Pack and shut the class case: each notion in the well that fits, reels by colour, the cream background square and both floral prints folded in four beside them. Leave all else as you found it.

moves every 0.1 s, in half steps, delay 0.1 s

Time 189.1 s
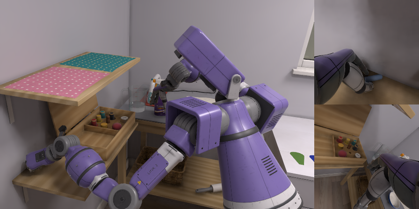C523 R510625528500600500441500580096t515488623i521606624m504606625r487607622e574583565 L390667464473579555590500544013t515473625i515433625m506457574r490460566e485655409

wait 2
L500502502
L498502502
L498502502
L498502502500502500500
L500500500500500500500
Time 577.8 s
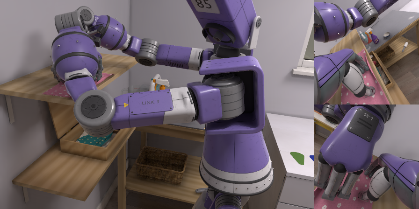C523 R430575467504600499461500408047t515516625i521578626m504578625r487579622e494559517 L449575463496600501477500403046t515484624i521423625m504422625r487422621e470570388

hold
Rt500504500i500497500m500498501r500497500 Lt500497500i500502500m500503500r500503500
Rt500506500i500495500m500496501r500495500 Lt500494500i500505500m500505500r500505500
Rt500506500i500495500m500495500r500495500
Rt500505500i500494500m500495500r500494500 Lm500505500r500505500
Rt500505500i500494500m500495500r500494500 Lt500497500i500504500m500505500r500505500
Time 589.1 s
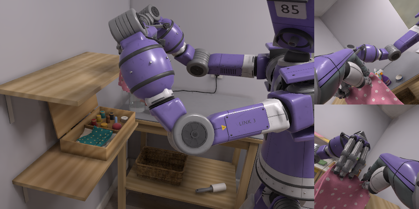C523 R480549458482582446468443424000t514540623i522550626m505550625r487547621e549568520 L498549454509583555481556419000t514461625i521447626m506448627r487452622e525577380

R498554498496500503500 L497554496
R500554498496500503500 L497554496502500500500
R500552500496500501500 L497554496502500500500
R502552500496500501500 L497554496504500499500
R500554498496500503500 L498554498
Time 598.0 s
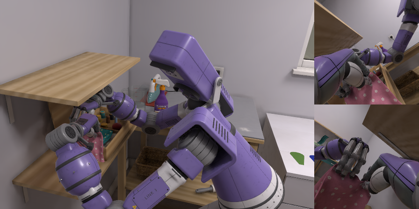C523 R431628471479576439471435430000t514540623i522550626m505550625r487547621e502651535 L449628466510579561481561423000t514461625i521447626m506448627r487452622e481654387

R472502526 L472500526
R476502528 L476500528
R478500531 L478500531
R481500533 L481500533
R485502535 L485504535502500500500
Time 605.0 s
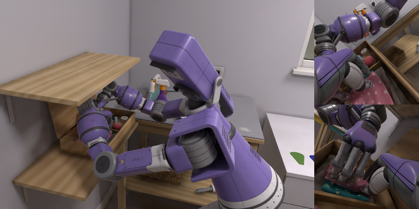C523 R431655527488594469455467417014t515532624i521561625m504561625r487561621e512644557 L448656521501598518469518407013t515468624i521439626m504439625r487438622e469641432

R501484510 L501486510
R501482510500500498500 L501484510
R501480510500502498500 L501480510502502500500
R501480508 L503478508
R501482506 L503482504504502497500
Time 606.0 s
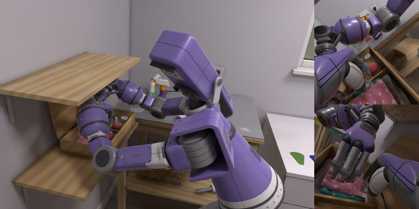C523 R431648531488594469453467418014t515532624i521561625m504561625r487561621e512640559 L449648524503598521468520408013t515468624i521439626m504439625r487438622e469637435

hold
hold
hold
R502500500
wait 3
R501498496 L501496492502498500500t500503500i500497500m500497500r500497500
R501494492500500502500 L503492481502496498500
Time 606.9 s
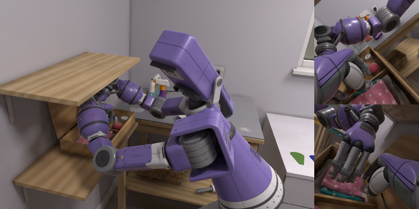C523 R432648531488594469453467418014t515532624i521561625m504561625r487561621e512640559 L449648524503598521468521408014t515468624i521439626m504439625r487438622e469638435

R502488488 L506490471503492495500m500497500
R506484483498502502500 L507488463505488493500
R509484480 L505484453509484491500e497520442
R513486478498500502500 L502482447510482488500e495512426
R516488473498498502500 L498484446510478486500e500512429
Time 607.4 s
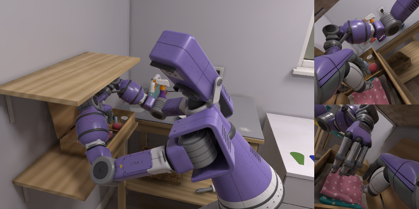C523 R433644527486594469453466418014t515532624i521561625m504561625r487561621e512641559 L451644515506596527479527406020t515470624i521436626m504436625r487436622e468642425

R519490475 L491486451510478484500e508518442
R523494478498498500500 L487488455512478484500
R523494478 L484490460512478486500
R525496478498498500500 L484492462510478486500
R525494480498498500500e518506510 L482492462512476486500
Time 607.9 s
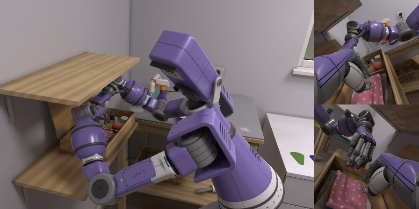C523 R439642520486593468455465418014t515532624i521561625m504561625r487561621e515644560 L448641503511592538503538408020t515470624i521436626m504436625r487436622e470647410

R525494480498498500500 L483494464512476486500
R525494480498496500500 L483494464512476486500
R525494478 L483494468510478486500
R523494476498498500500 L482496472510478486500
R521492477 L480494475512478486500
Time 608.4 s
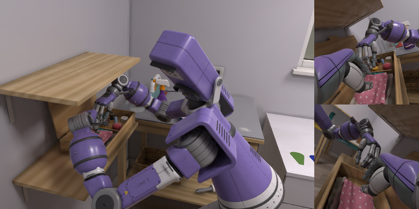C523 R445641514486593466457463418014t515532624i521561625m504561625r487561621e519646561 L444639494513585550528546415020t515470624i521436626m504436625r487436622e475652400

R521492477498498500500 L482496474512476486500
R523494476498498500500 L482496476510476486500
R523494476498498500500 L483496478510478486500
R521492477498498500500 L483496480512478486500
R521492477498498500500 L481496481512476486500
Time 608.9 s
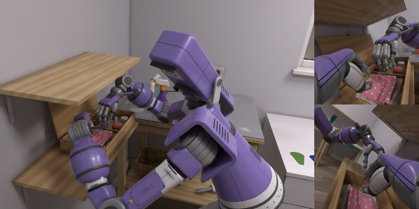C523 R451639508486592464458462418014t515532624i521561625m504561625r487561621e521648562 L439637488512578562551549429020t515470624i521436626m504436625r487436622e480656394

R521494475498498500500 L481496481510476486500
R521494475498498500500 L479496483510478488500
R523492476 L479496483510478488500
R523490476498498500500 L480498485512476486500
R523490476 L480498485512476486500
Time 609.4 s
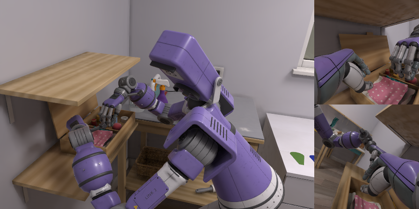C523 R457637501486592463460461418014t515532624i521561625m504561625r487561621e523649561 L433636484507570571570548447020t515470624i521436626m504436625r487436622e484659391

R521490479 L480496485512478486500
R521492481 L478496487510476486500
R523492478498498500500 L476496489510476486500
R523492478 L475496492512476488500
R523490480500498500500 L475498492512476488500
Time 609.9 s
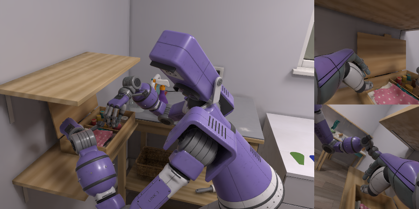C523 R463634495486591462461459418014t515532624i521561625m504561625r487561621e523650561 L427634480499561579585542469020t515470624i521436626m504436625r487436622e488663393

R523488480 L475498496510478486500
R524488482500498500500 L473498496510478486500
R524488482 L471498498510476486500
R524486482 L472498502510476486500
R523486480500498500500 L471496506512476486500
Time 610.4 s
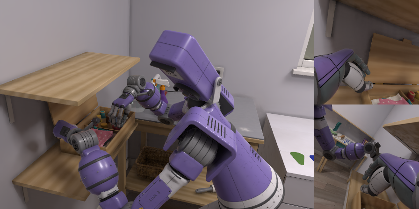C523 R469631490486591462462460417014t515532624i521561625m504561625r487561621e523650561 L419634480489554583594533492020t515470624i521436626m504436625r487436622e489666399

R523488480 L467498509512476486500
R524486482 L461498512510476488500
R524486482500498500500 L457496512510476488500e485492537
R526486482 L449496514510476486500e476482526
R524486482 L447496514510478486500e473476520
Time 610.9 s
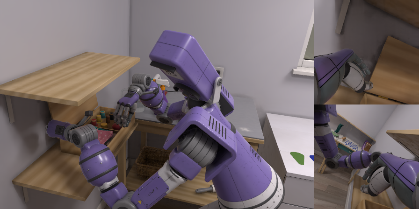C523 R476627485486592462463460416014t515532624i521561625m504561625r487561621e521648561 L408632482477547585597520516020t515470624i521436626m504436625r487436622e488667410

R522488485 L453496513508482489500e474476514
R516490487 L463498511507486493500e477480505
R513492492 L473500508505488495500e482484499
R508494497498498500500 L482500505e490488498
Le496494499
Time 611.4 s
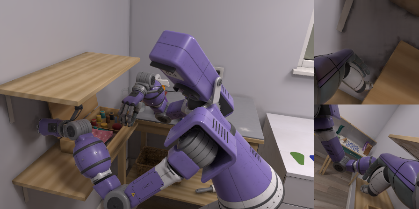C523 R480624482486592462463460416014t515532624i521561625m504561625r487561621e519647561 L398632485469544584595511530020t515470624i521436626m504436625r487436622e481661413

R502500500 L498500500500498500500
L500500500
hold
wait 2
L500500502
L499502504
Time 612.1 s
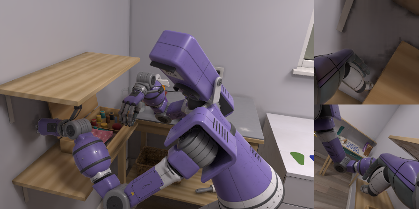C523 R481624482487591461464459416014t515532624i521561625m504561625r487561621e520647561 L397632485468544584595511531020t515470624i521436626m504436625r487436622e481661413

L497502507
L497502508
L498502510502502500500e496494499
L498502510e493492493
L499502510500500500500e493492493
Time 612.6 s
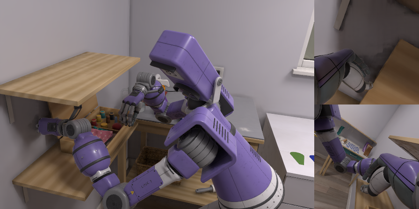C523 R481624482487591461464459416014t515532624i521561625m504561625r487561621e520647561 L397632488468543585595510530020t515470624i521436626m504436625r487436622e481660414

L500504512e493494497
L502502512e494494499
L501500510
L503500510
L504502512
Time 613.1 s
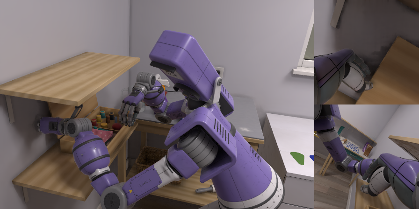C523 R481624482487591461464459416014t515532624i521561625m504561625r487561621e520647561 L397633490468543584595510530020t515471624i521436626m504436625r487436622e479659413

L504500512
L504500512
L504500512e496494501
L501500510e493492495
L501500510e491492495
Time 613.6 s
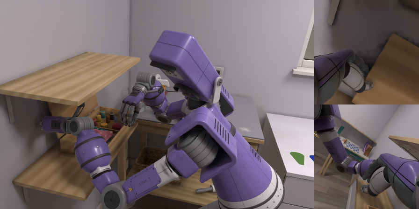C523 R481624482487591461464459416014t515532624i521561625m504561625r487561621e520647561 L398633494468543584595510530020t515470624i521436626m504436625r487436622e479659415

L502500512e493494497
L502498512
L501500510
L503502510
L503500510
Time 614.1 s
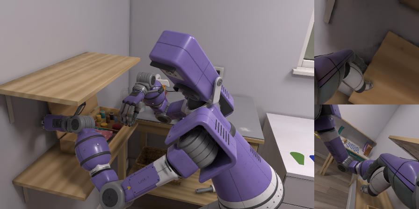C523 R481624482487591461464459416014t515532624i521561625m504561625r487561621e520647561 L398633496468543584595511530020t515471624i521436626m504436625r487436622e478657415

L503500508
L501500506e493492493
hold
hold
hold
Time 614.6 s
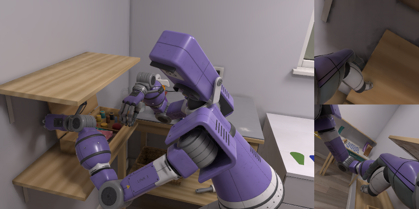C523 R481624482487591461464459416014t515532624i521561625m504561625r487561621e520647561 L399633498468543584595510530020t515470624i521436626m504436625r487436622e477656415

hold
L502498500
L504498499501502504500
L506498501501502506500
L508496501503502508500
L510494499503504510500
L510494497502506512500
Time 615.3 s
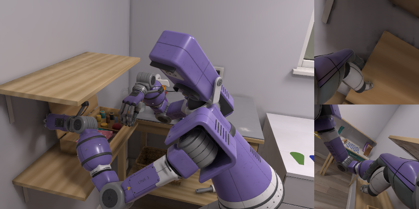C523 R481624482487591461464459416014t515532624i521561625m504561625r487561621e520647561 L400632498468541585595514529020t515470624i521436626m504436625r487436622e478657414

L510494497501506510500
L510496497503506510500
L512496498503506510500
L510496497503508508500
L510494497501508508500
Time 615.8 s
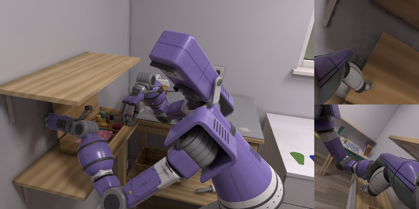C523 R481624482487591461464459416014t515532624i521561625m504561625r487561621e520647561 L403630497469536588594523524020t515470624i521436626m504436625r487436622e480660411

L510494497501508508500
L510494497501508508500
L510496497501508508500
L508496497501508506500
L508494497501508506500
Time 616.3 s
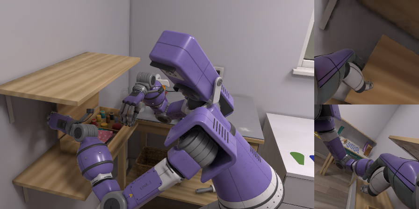C523 R481624482487591461464459416014t515532624i521561625m504561625r487561621e520647561 L406629496473533591594529517020t515470624i521436626m504436625r487436622e480660406

L508494497501508506500
L510496497501508506500
L509496495501508506500
L509494495501508506500
L510494497499508506500
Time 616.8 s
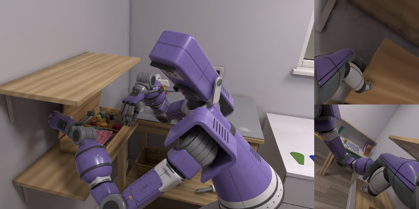C523 R481624482487591461464459416014t515532624i521561625m504561625r487561621e520647561 L408627495478531593593534511021t515471625i521436626m504436625r487436622e480659401

L508494497499508506500
L508494497499508506500
L510496497499508504500
L512496496499508504500t501499499
L510496497497508507500t501498499
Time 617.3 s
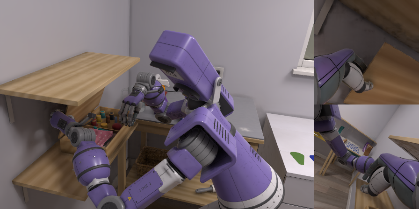C523 R481624482487591461464459416014t515532624i521561625m504561625r487561621e520647561 L411626495483531594592539504021t515472625i521436626m504436625r487436622e480656396

L510494499497508507500
L508494497499508504500
L510496499499508504500t501498500
L510496497497506507500
L510496499497506507500
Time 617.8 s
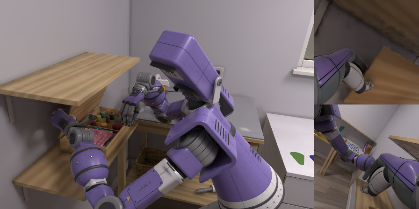C523 R481624482487591461464459416014t515532624i521561625m504561625r487561621e520647561 L414625494488532594590544496020t515471624i521436626m504436625r487436622e478653391

L510498499499506504500
L510496499499506504500
L510496497497508507500
L510496497497508505500t501498500
L510496499499506504500
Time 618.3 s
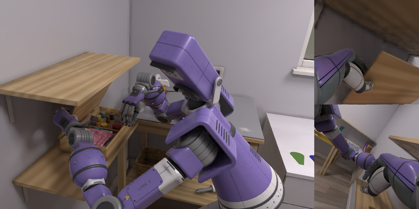C523 R481624482487591461464459416014t515532624i521561625m504561625r487561621e520647561 L417624493492534594587548490020t515471624i521436626m504436625r487436622e478649387

L508498499499504504500t500497500
hold
L500500500
hold
Rt500499500i500501500m500501500r500502500
R500498500t500493500i500507500m500507500r500507500 L502498500
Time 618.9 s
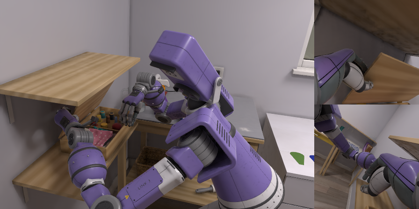C523 R481624482487591461464459416014t515532624i521561625m504561625r487561621e520647561 L418624493494534594586550487019t515470625i521436626m504436625r487436622e477647385

Rt500488500i500512500m500512500r501511500 L504496497498502502500
R502494500t500483500i500517500m500515500r500515501 L510494497499504506500
R502492500t500482500i500518500m500516500r500516501 L514490496499504510500t501499499
R502488500t500482500i500518500m500518500r500518500 L519490495498506510500
R502488500t500482500i500518500m500519500r500517500 L521490493496506511500
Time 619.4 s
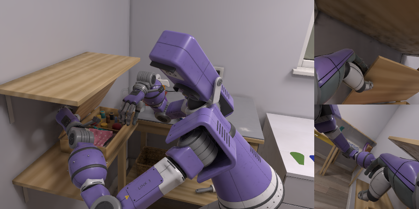C523 R481623482487591461464459416053t515513625i521581625m504580625r487580622e519646561 L420622492494535594583554485020t515470624i521436626m504436625r487436622e477646383

R504488499t500482500i500517500m500519500r500517499 L525490492496506513500
R504488499t500483499i500515499m500517500r500514500 L525490492496506513500
R504488501 L525492494496504513500
R502488502i500504499r500507500 L525496494496504513500
R502488502502500498500r500505500 L528498496496502511500t500498500
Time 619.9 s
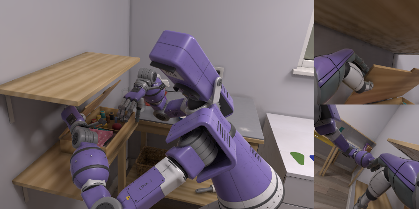C523 R482620482487591461464459416096t515489623i521605625m504605626r487603622e517644561 L427620490494538592575563479020t515471624i521436626m504436625r487436622e478643378

R504488501 L528498496496502511500e508498487
R504488501500500500500 L528498496496500511500e508498487
R504486501 L530498496493500509500t500497499e508502489
R504486501 L530500498493500509500e509506493
R502486502 L530498500494500511500
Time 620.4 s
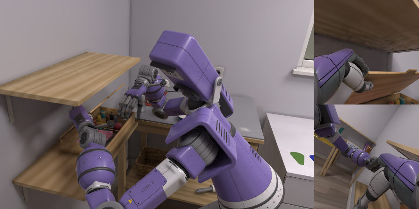C523 R483616483487591462463460416096t515488623i521606624m504606626r487607622e516641562 L435620489491542590568568475020t515471624i521436626m504436625r487436622e481644375

R502488502 L527500506494500511500
R502486502 L526504510494500511500
R502486502 L522508515495500509500t501498500
R502488502 L520510515495498509500
R502488502 L519510517497498507500
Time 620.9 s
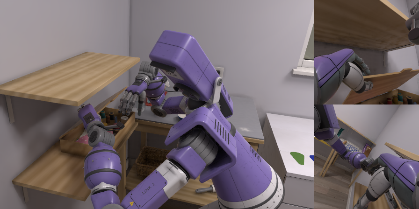C523 R484613483487591462463460416096t515488623i521606624m504606626r487607622e514639562 L441621491486546588562573472020t515470624i521436626m504436625r487436622e482647376

R502488502 L517512518497500507500
R505488503 L517512520497500507500
R505488503 L517512522495498507500
R505488503 L515512522495498507500
R502486502 L513510522497498507500
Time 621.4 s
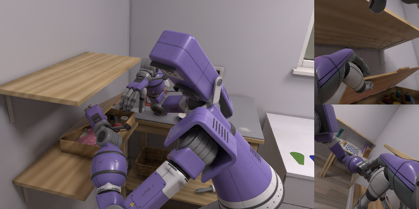C523 R484609484487591462463460416096t515488623i521606624m504606626r487607622e513636563 L446624496482548586557576470020t515470624i521436626m504436625r487436622e483652381

R502486500 L514510524497498505500
R502488502 L514508524497500505500
R505488503 L514508524497500507500
R505488503 L511510523497498505500t500498500
R503486504 L512508525497498505500
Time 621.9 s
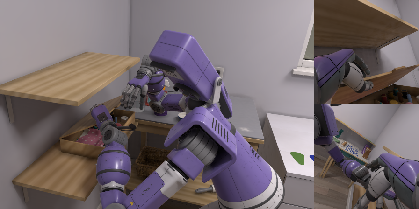C523 R485606484487591462463460416096t515488623i521606624m504606626r487607622e511633563 L449627502478549584554578468020t515471624i521436626m504436625r487436622e484657387

R503486504 L512506525497500505500
R503486504 L512508525497500505500t500498500
R503488504 L512508525497498505500
R503488504 L512510525497498505500
R502488502 L512508525
